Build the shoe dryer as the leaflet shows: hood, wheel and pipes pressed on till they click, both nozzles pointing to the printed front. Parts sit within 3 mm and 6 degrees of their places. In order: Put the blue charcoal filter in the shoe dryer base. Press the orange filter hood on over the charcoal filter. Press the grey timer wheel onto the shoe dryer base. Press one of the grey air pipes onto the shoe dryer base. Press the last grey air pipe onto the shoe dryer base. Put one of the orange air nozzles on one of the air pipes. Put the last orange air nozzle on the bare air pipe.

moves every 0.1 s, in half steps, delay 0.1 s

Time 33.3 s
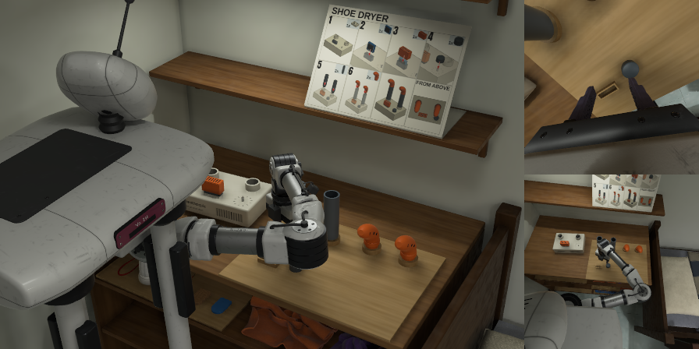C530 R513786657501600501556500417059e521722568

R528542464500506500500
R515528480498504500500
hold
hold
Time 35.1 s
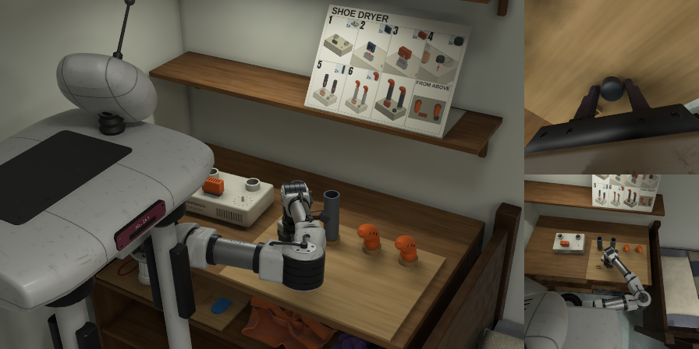C530 R518802651501600500553499415041e519731561

R500500500500500500463
hold
R500496500
R500478500
R500458500e498472498
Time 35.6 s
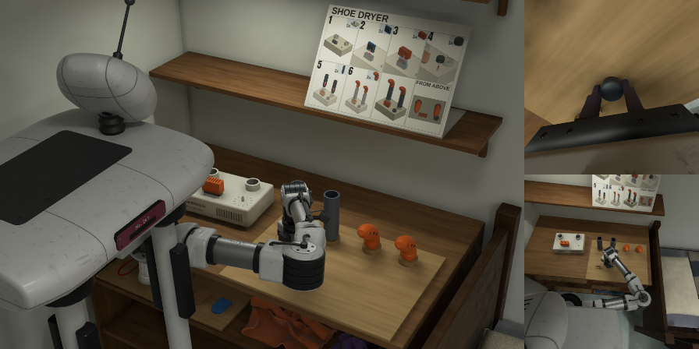C530 R518802651501600500553499415037e519731561

R500448500
R500450500
R498470500
hold
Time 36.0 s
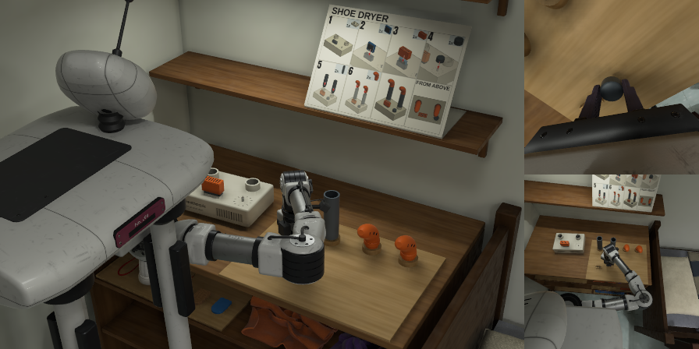C530 R518792651501600500552499415037e519726560

hold
hold
R486496522500494500500
R472490548500488500500
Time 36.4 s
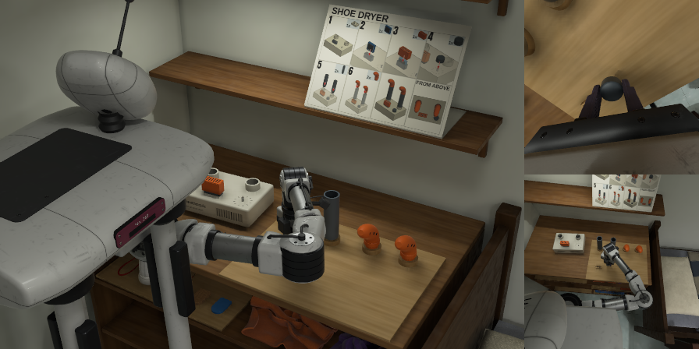C530 R518791651501600500553499415037e519725560

R460486572500484500500e521490581
R454482586500480500500e521488595
R449480591500478500500e517492604
R447482591500478500500e511490603
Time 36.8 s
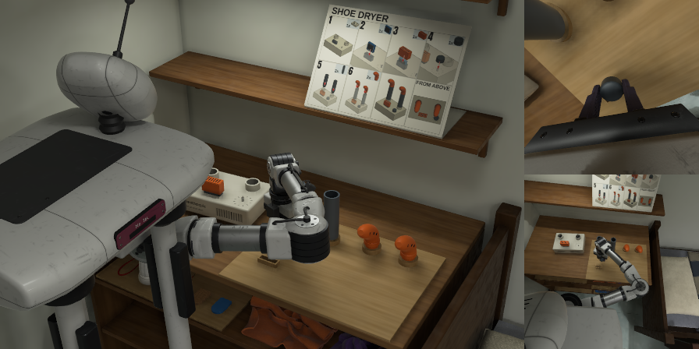C530 R509787667501600500563499423037e523723575

R447482591500480498500
R449482591500480498500
R449482589500480500500
R450484585500480500500e486490599
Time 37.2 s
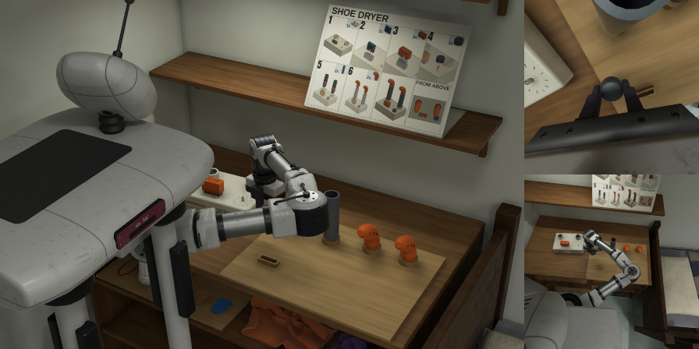C530 R498783686502600499574498433037e524722597

R452486581500480500500
R455488578500480500500
R457490574500482500500
R458494570502484498500e474496575
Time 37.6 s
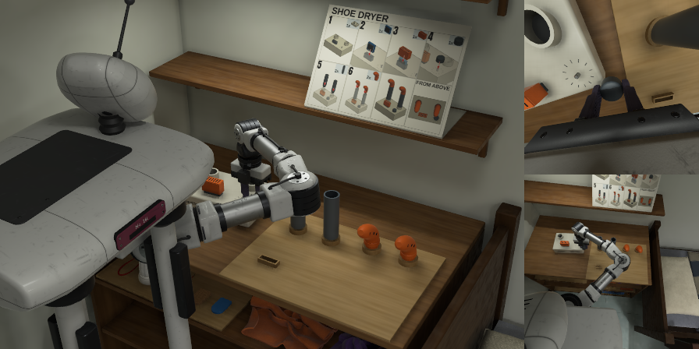C530 R488781703502600499583497445037e521721617

R466502559502486498500e476498561
R474510546500490500500e480504545
R486510526500494500500
hold
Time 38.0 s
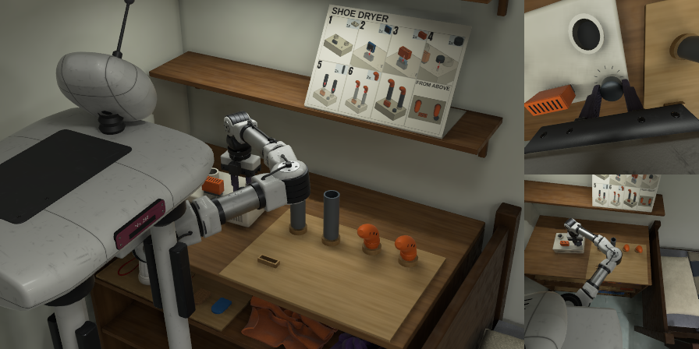C530 R481781715503600499588497452037e516721631

hold
hold
R500506500502500500500
R502514500
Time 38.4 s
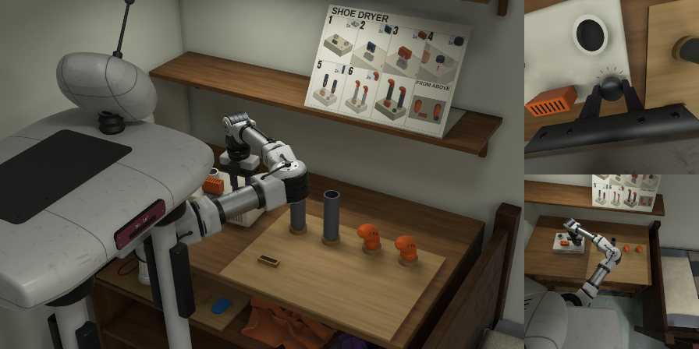C530 R481782715503600499588497453037e515721632

R502522500
R500524500
R500522500
R500516500
